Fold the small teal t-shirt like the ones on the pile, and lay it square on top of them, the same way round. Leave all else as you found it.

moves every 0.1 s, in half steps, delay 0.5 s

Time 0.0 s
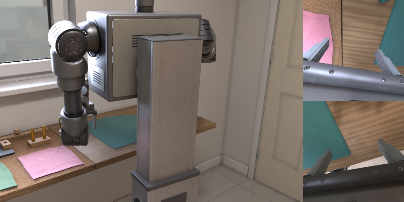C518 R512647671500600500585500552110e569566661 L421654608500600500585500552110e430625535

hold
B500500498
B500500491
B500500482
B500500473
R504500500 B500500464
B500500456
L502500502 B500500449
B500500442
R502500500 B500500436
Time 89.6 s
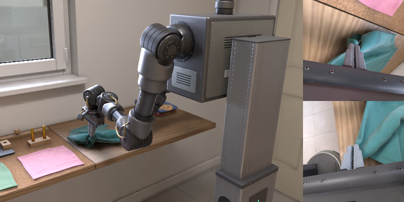C518 R481661615449574457436500577004e567574660 L433655599487596523428475565002e489624530

R513496495 L533490472
R513496495 L531490474
R515494494 L531488474
R516494496 L533488474
R516494498 L533488474
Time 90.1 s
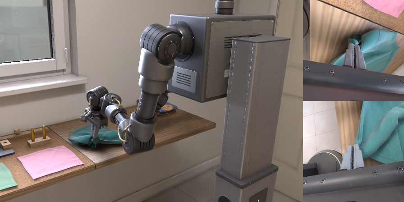C518 R483661615449574457436500577004e569574661 L437656595487596523428475565002e491626525

R514494497 L533488472
R513494495 L533486472
R513494495 L533486472
R513494495 L531488474
R513494495 L531488474
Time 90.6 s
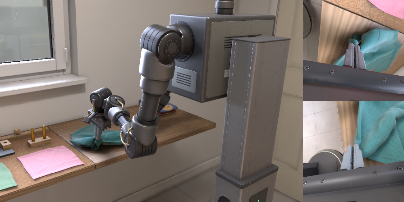C518 R485661614449574457436500577004e571574662 L442656591487596523428475565002e493627520

R514494497 L531486474
R514494497 L531486474500500498500
R514494497 L531488474
R514494497 L531488474
R515494494 L531488473
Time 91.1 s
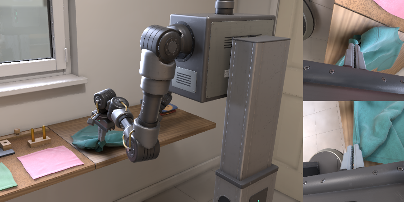C518 R488660614449574457436500577004e573574663 L446656587487596523428475565002e495628514

R513494495 L533488472
R513494495 L533490472
R513494495 L533490474
R514496497 L533490474
R514496499 L533488474
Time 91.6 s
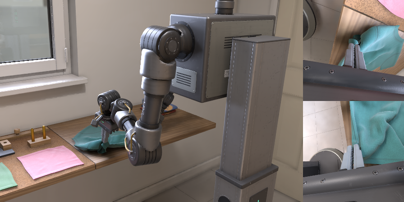C518 R490660614449574457436500577004e575574664 L451656583486596523428474564002e497629509

R514496497 L531486474
R514494497 L531488473
R515494494 L531488474
R514496497 L528488479
L522488484
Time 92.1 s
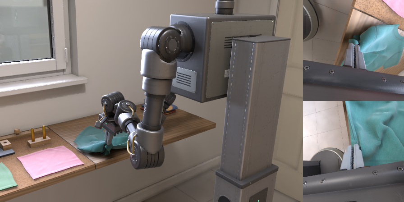C518 R492659613449574457436500577004e577574665 L455656579486596523428474564002e499629503

hold
hold
hold
L517488486
L518488484
